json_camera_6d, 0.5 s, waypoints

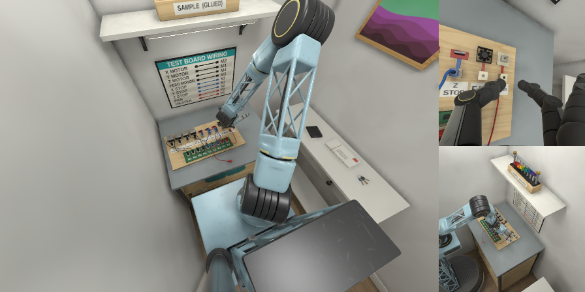R 81 -174 1057, 17 -7 98, 81 -56 -18, 24, tips 0 -25 176, 30 125 157, 0 22 178, -30 125 157. Base. Camera 899, 0 -54 -84
{"arm": {"position": [0.081, -0.174, 1.057], "rotation": [-0.559, -0.828, 0.038, 0.812, -0.557, -0.178], "gripper": 0.024, "thumb": [0.000, -0.025, 0.176], "index": [0.030, 0.125, 0.157], "middle": [0.000, 0.022, 0.178], "ring": [-0.030, 0.125, 0.157]}, "base": [0.000, 0.000, 0.000]}

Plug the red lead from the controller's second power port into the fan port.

{"arm": {"position": [0.093, -0.149, 1.064], "rotation": [-0.508, -0.819, -0.266, 0.839, -0.540, 0.061], "gripper": 0.024, "thumb": [0.000, -0.025, 0.176], "index": [0.030, 0.125, 0.157], "middle": [0.000, 0.022, 0.178], "ring": [-0.030, 0.124, 0.157]}, "base": [0.000, 0.000, 0.000]}
